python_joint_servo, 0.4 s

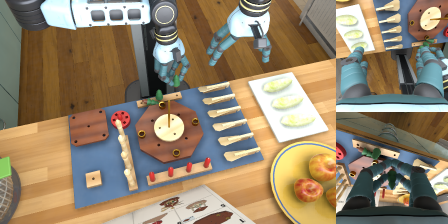R joints 88 15 -94 109 -105 81 157, 394 46 112, 18 10 -98, -47 88 0, 0, tips 18 -6 130, 19 6 130, -19 15 131, -19 -15 131. L joints 103 51 -85 105 -78 102 -34, 451 201 258, 0 0 -100, 0 -100 0, 112, tips 19 66 131, 19 -66 131, -19 -66 131, -19 66 131. Torso joints 787. Base. Camera 886 -4 738, -51 4 -86, 8 100 0
right.servo_j([1.529, 0.270, -1.646, 1.900, -1.830, 1.414, 2.738])
right.gripper.move(0.000)
right.move_thumb(0.018, -0.006, 0.130)
right.move_index(0.019, 0.006, 0.130)
right.move_middle(-0.019, 0.015, 0.131)
right.move_ring(-0.019, -0.015, 0.131)
left.servo_j([1.793, 0.886, -1.483, 1.837, -1.363, 1.782, -0.590])
left.gripper.move(0.112)
left.move_thumb(0.019, 0.066, 0.131)
left.move_index(0.019, -0.066, 0.131)
left.move_middle(-0.019, -0.066, 0.131)
left.move_ring(-0.019, 0.066, 0.131)
torso.move(0.787)
base.move(0.000, 0.000, 0.000)

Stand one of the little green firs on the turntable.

right.servo_j([1.534, 0.378, -1.629, 1.867, -1.773, 1.362, 2.370])
right.move_thumb(0.018, -0.001, 0.128)
right.move_index(0.019, -0.002, 0.126)
right.move_middle(-0.019, 0.006, 0.128)
right.move_ring(-0.019, -0.006, 0.128)
